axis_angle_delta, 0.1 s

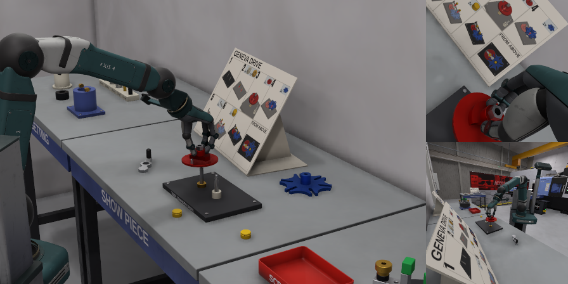R 481 -317 117, 3 -2 -100, 78 -62 4, 19, tips 15 30 124, 24 64 125, 7 64 125. Base. Camera -1175 -790 762, 91 24 -34, 25 -97 -1

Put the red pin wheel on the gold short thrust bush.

position: -0.3 -0.6 0.0; rotation: -0.50 0.36 -0.79 0.6; gripper: 0.4; thumb: 0.1 2.2 -0.8; index: -0.2 -1.2 -0.4; middle: 0.0 -1.0 -0.4
base: 0.0 0.0 0.0
